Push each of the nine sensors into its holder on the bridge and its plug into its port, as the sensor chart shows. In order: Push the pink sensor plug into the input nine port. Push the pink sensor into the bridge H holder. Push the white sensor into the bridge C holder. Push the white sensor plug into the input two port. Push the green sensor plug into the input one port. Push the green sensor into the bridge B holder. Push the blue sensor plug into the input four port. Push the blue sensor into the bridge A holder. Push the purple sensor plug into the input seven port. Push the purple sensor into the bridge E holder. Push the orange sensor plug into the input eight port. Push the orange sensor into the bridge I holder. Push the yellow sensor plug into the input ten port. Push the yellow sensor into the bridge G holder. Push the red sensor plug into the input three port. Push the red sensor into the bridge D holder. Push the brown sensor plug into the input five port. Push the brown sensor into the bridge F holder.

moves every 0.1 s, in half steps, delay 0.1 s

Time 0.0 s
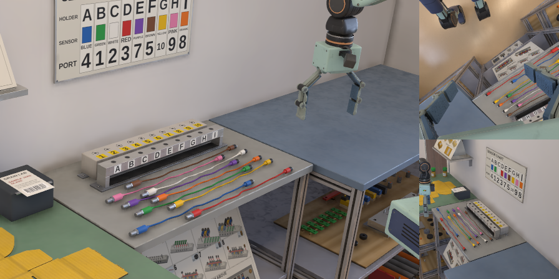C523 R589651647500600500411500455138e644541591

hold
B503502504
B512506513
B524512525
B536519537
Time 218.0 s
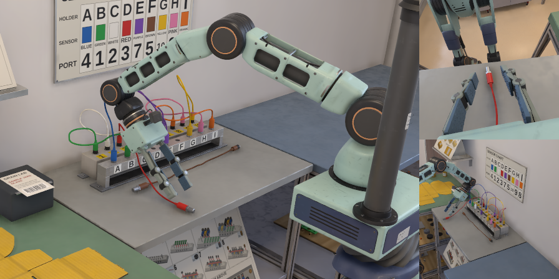C523 R502701635561570462447500415054e525602631

R505518502501502502500
R510532501
R510534501501502502500
R507530501
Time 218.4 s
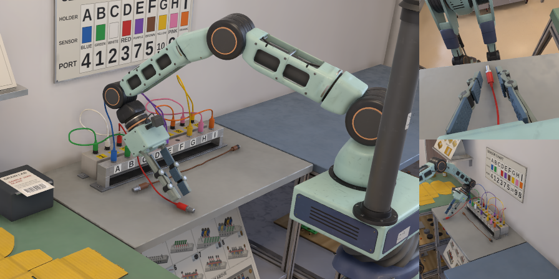C523 R504706635560570462446499416023e525603632

R503524501
R500518500
R498512501
R500508500
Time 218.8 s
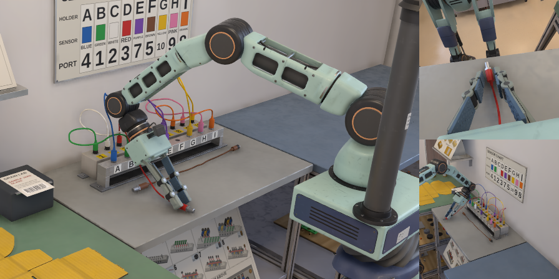C523 R504710635559570461446499416024e524606633

R500504500
R500502500503500501476
hold
hold
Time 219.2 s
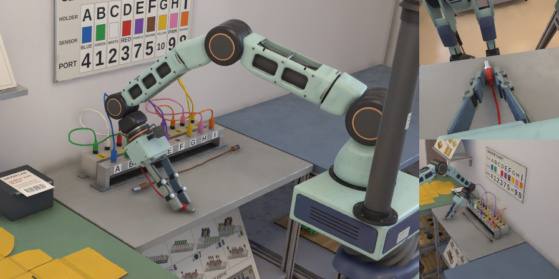C523 R504711635559571462446500416016e524605632

hold
hold
hold
R498482505509502513500
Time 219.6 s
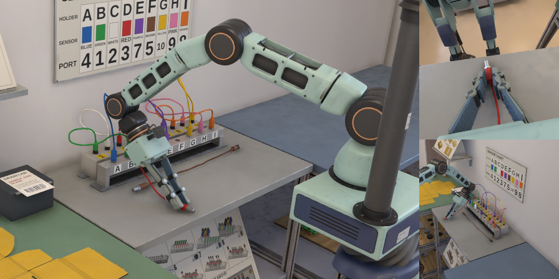C523 R504711635559571462446500416014e524605632

R495458512519502526500
R493438520525502534500
R492434527529504537500
R491436534530504538500
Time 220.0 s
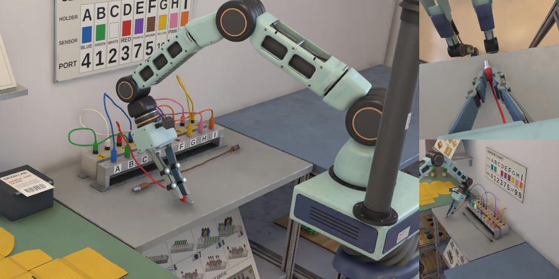C523 R503702639542586473444501417014e535580627

R490438540530504538500
R490442544530504538500
R490448549530504538500
R487454552530504538500
